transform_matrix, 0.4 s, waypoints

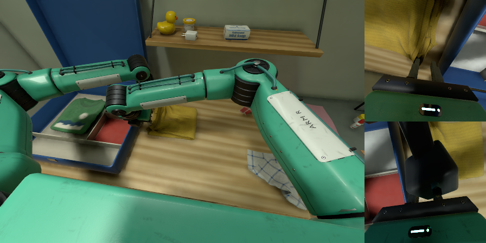R 469 228 91, 36 -7 -93, 0 -100 7, 30. L 620 228 92, 28 -7 -96, 0 100 -7, 30. Base. Head 9 52. Camera 129 14 559, 61 9 -79, 15 -99 0
right matrix: 0.934 -0.002 0.358 0.469 0.024 -0.997 -0.069 0.228 0.357 0.074 -0.931 0.091; gripper: 0.030
left matrix: -0.961 0.000 0.278 0.620 -0.019 0.998 -0.067 0.228 -0.277 -0.069 -0.958 0.092; gripper: 0.030
base: 0.000 0.000 0.000
head: 0.152 0.899

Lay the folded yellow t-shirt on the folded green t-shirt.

right matrix: 0.932 -0.003 0.362 0.469 0.020 -0.998 -0.058 0.211 0.361 0.062 -0.930 0.094
left matrix: -0.960 0.000 0.279 0.619 -0.017 0.998 -0.059 0.213 -0.278 -0.062 -0.959 0.094
head: 0.149 0.899
